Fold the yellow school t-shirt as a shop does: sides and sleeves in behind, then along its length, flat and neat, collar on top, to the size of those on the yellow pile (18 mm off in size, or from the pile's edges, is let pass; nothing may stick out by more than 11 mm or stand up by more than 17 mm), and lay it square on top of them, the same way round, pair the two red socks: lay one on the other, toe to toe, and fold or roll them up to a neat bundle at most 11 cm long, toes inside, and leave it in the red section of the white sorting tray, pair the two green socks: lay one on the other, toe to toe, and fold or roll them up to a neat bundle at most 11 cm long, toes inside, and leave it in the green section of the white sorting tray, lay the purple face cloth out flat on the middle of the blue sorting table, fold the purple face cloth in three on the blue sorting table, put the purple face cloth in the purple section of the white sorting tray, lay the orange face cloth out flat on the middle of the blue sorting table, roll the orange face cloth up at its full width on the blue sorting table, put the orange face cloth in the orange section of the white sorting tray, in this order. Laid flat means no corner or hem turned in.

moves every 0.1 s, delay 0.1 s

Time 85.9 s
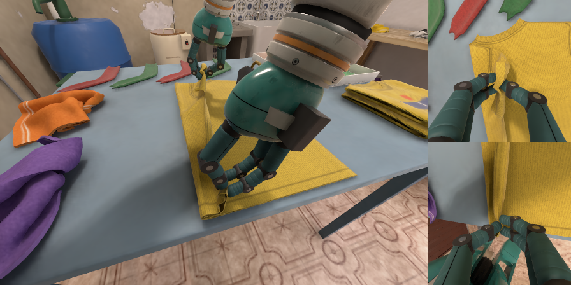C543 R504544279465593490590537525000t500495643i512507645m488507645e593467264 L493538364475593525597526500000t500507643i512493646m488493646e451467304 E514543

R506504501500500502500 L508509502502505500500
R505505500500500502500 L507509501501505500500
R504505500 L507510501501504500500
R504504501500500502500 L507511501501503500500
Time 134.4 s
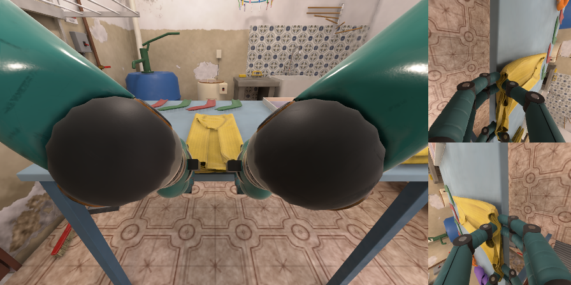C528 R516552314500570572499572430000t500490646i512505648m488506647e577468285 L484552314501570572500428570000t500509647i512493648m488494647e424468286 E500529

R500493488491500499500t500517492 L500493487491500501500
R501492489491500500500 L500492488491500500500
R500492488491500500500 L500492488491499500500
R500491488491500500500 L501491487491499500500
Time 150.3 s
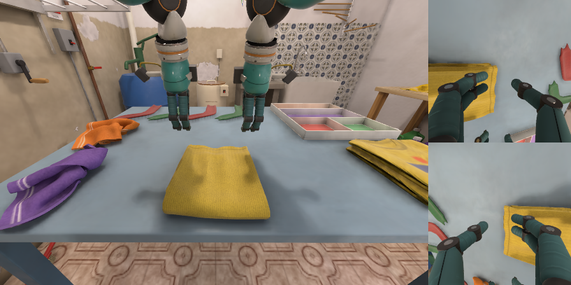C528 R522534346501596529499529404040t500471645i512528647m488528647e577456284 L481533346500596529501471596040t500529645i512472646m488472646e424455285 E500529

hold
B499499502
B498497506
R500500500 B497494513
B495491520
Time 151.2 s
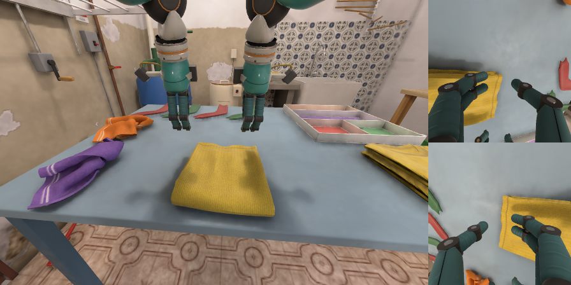C528 R522535346501596529499529404040t500471645i512528647m488528647e577456284 L481533346500596529501471596040t500529645i512472646m488472646e424455285 E500529

B488476552
B487473557
B486470562
L501500500 B485468567
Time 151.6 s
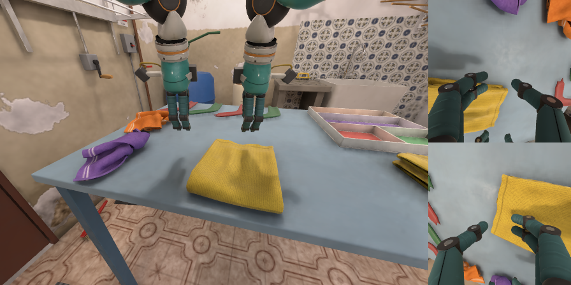C528 R522535346501596529499529404040t500471645i512528647m488528647e577456284 L481533346500596529501471596040t500529645i512472646m488472646e425455285 E500529

B485466571
B484464574
B483463578
B483462580
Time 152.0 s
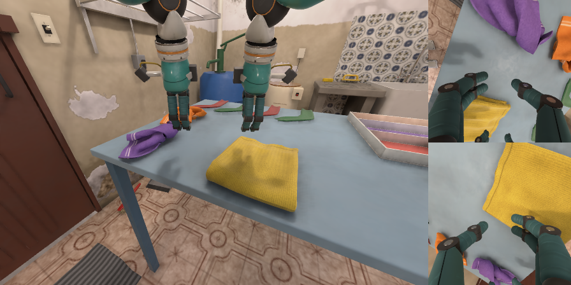C528 R522535346501596529499529404040t500471645i512528647m488528647e577456284 L481533346500596529501471596040t500529645i512472646m488472646e424455285 E500529

B483460583
B482459584
B482459585
B482459586
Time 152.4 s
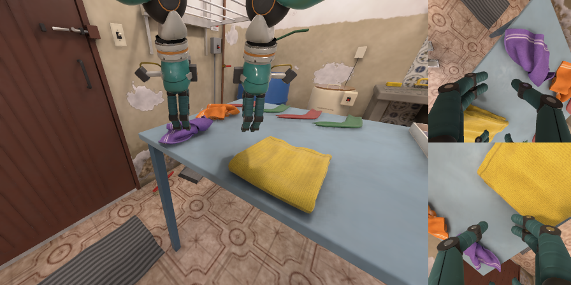C528 R522535346501596529499529404040t500471645i512528647m488528647e577456284 L481533346500596529501471596040t500529645i512472646m488472646e424455285 E500529

B482459586
B482459585
B482460583
B483461581
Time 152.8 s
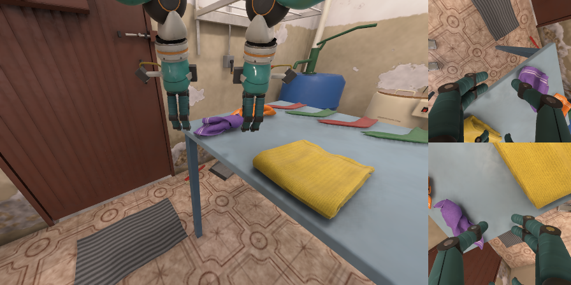C528 R522535346501596529499529404040t500471645i512528647m488528647e577456284 L481533346500596529501471596040t500529645i512472646m488472646e424455285 E500529

B483462580
B483463577
B484466572
B485467569
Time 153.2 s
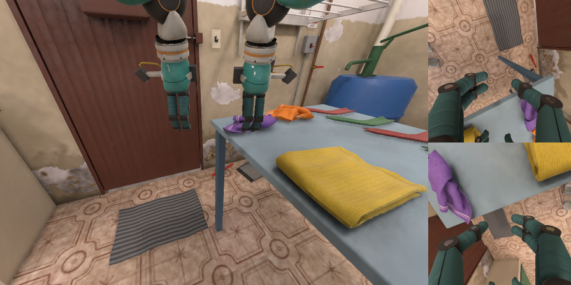C528 R522535346501596529499529404040t500471645i512528647m488528647e576456284 L481533346500596529501471596040t500529645i512472646m488472646e424455285 E500529

B486469564
B487471560
B488474555
B489477549
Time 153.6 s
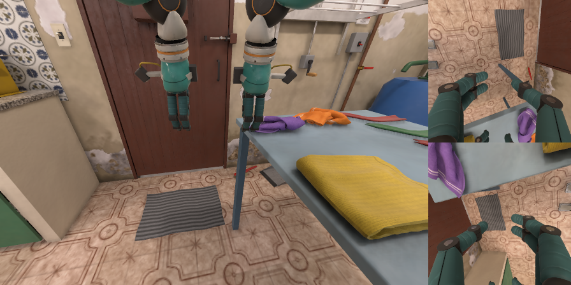C528 R522535346501596529499529404040t500471645i512528647m488528647e576456284 L481533346500596529501471596040t500529645i512472646m488472646e424455285 E500529

B490480543
B491483537
B493486530
B494489524
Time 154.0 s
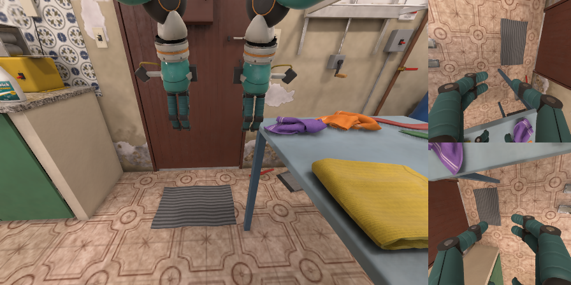C528 R522535346501596529499529404040t500471645i512528647m488528647e576456284 L481533346500596529501471596040t500529645i512472646m488472646e424455285 E500529

B496492517
B498496510
hold
hold
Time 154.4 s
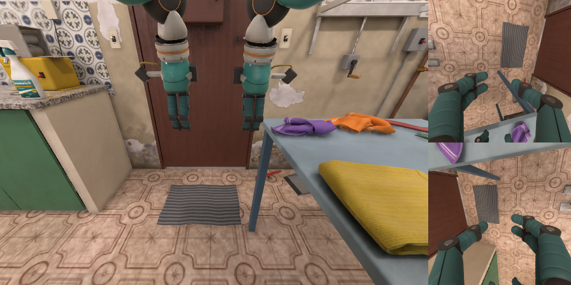C528 R522535346501596529499529404040t500471645i512528647m488528647e576456284 L481533346500596529501471596040t500529645i512472646m488472646e424455285 E500529

hold
hold
R502499498499497500500t500498500i500502500m500501500 L503498493499497500500t500502500i500498500m500498500
R504497495497493499500t500492500i500508500m500508500 L506497486497494499500t500508500i500492500m500492500
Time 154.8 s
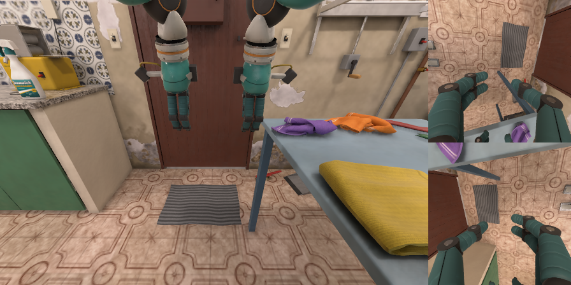C528 R522534346500596528501528404040t500471645i512528647m488528647e577456284 L481533345500596529499471596041t500529645i512472646m488472647e425454285 E500529

R506496492496490498500t500492500 L512495479496490498500
R507494489495487498500 L517494472495487498500
R508494489494486499500 L520495470494486498500
R509495490494486498500 L520496471494485498500
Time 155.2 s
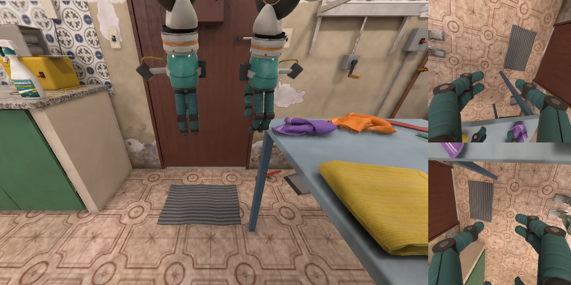C528 R525532342498598521518521404055t500463645i512535647m488535647e581455283 L488531334498598522482478596055t500537645i512465646m488465646e427452285 E500529

R509496491494486498500 L518497472494485498500
R508495491494485498500 L517497473494486498500
R509496490494485498500 L519497473494486498500
R511497490494486498500 L520497474494486498500
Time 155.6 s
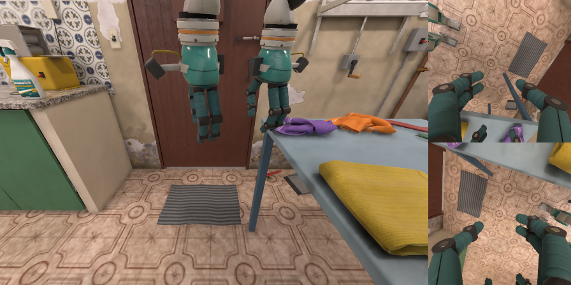C528 R529530337498599512539512409055t500463645i512535647m488536647e584454282 L495530322497599513461487591055t500537645i512465646m488464646e431450285 E500529

R511497491494486498500 L522499476494486498500
R510498491494486498500 L522500477493486498500
R510499491494486498500 L521500479494486498500
R511500491494486498500 L521500481494485497500
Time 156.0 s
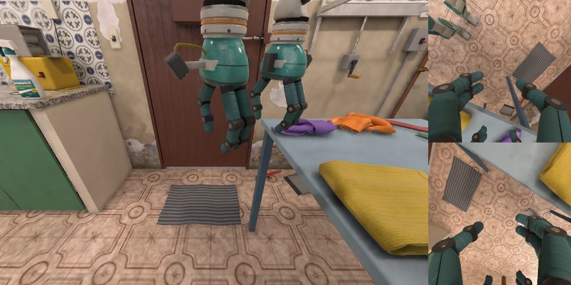C528 R534530333499600503558503419055t500463645i512535647m488536647e587454281 L504529312498600504442496582055t500537645i512465646m488464646e437450286 E500529

R512500491496486497500 L523501481495486496500
R513501490497487495500 L524502481496487495500
R514502490497487495500 L527502480497487495500
R515503490497487495500 L529502479497487495500
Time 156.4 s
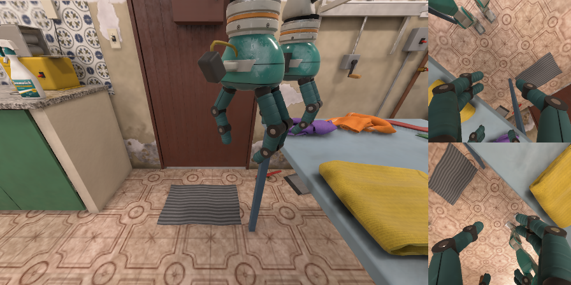C528 R539530329505600498573495432055t500463645i512535647m488536647e589454280 L515530303505600498427505568055t500537645i512465646m488464646e443452286 E500529

R516503490497487495500 L533501479497487495500e518499499
R517503491497487494500 L534501481497487495500
R517503491497486494500 L534503483497487495500
R517504490497486495500 L534505485497487494500
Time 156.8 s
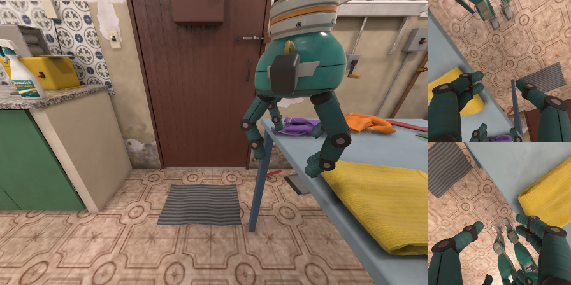C528 R546531325513599495585486448055t500463645i512535647m488536647e592454279 L529531295512599495416513552055t500537645i512465646m488464646e451452286 E500529

R517505490497487495500 L534507485498486494500
R516506490497487495500 L532508485498486495500
R514507491497487495500 L529508487497487495500
R513507492497487495500 L526508489497487494500
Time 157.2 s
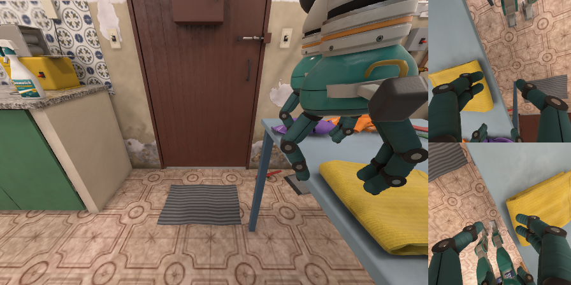C528 R553534320521598495592478467055t500463645i512535647m488536647e595453277 L543534288521598495408522533055t500537645i512465646m488464646e460455285 E500529

R510508493497487495500e499498500 L523508491497487494500
R508509495497487494500 L520508493497487494500
R505510495498489491500 L517511494498490491500e509492496
R504514495498492488500 L515515495498492488500e513473492
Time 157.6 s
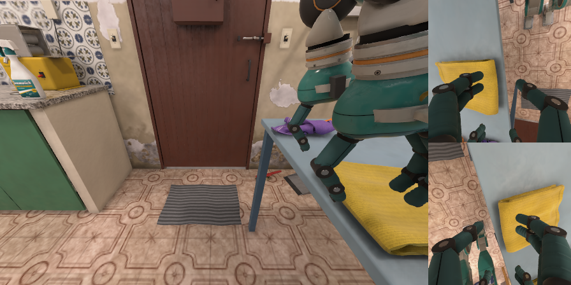C528 R558538318532595495593468485055t500463645i512535647m488536647e593454278 L553538285532595495406532515055t500537645i512464646m488464646e465456283 E500529

R502518496499493486500 L512517498499493486500e517469489
R502523496499493486500 L510521500499493486500e517481490
R501522498499494487500 L507521501499494487500e514493493
R501520499499496489500 L505518502499495489500e510500496
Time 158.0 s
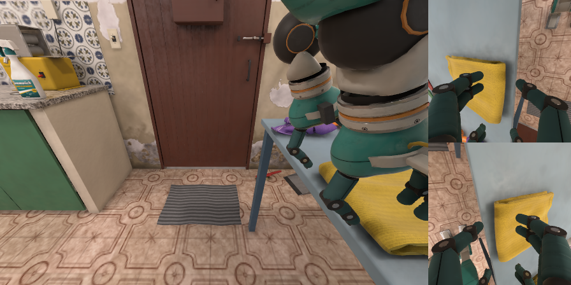C528 R559546316550586497586450495055t500463645i512535647m488536647e584459282 L558546284550587497413550505055t500537645i512464646m488464646e472448279 E500529

R500515499500497492500 L503514501500496491500
R500510499500497495500 L502510500500497494500
R500504500500498497500 L501505499500499497500
R500502500
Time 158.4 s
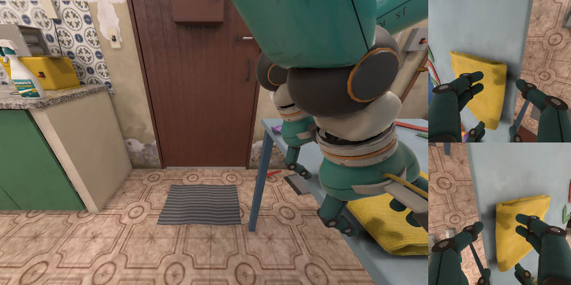C528 R559550316558582499582442498055t500463645i512535647m488536647e580462284 L559551285558582499418558501055t500537645i512464646m488464646e474448278 E500529

hold
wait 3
L500501500
R500500501
hold
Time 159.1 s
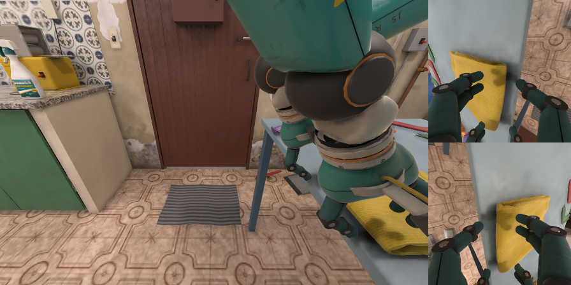C528 R559551316558581499581442499055t500463645i512535647m488536647e579462284 L559551285558582499418558501055t500537645i512464646m488464646e474449278 E500529

L500500501
hold
hold
R501505499t500494500i500507500m500506500 L498504500t500506500i500494500m500494500
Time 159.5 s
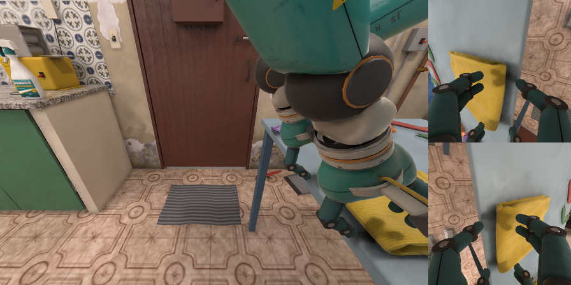C528 R559551316558581499581442499055t500463645i512535647m488536647e579462284 L559551285558582499418558501055t500537645i512464646m488464646e474449278 E500529

R502510498 L496508499
R503511499i500505500 L498510499
R504508500 L501508500500500499500
R503508500 L502508500
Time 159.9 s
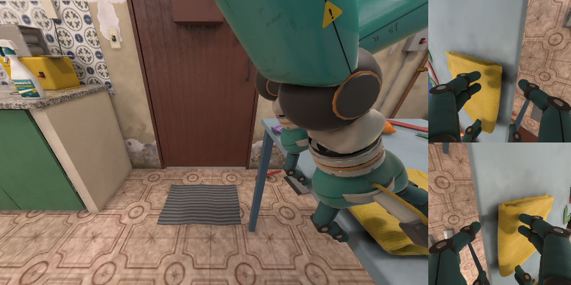C528 R560554316558581499581442499066t500458645i512541647m488541647e579465284 L558554285558581499419558501066t500542645i512459646m488459646e475451279 E500529

R501508500 L501509499i500499500
R500508500 L500508499
R501507499 L499507500
R500505499 L499506500
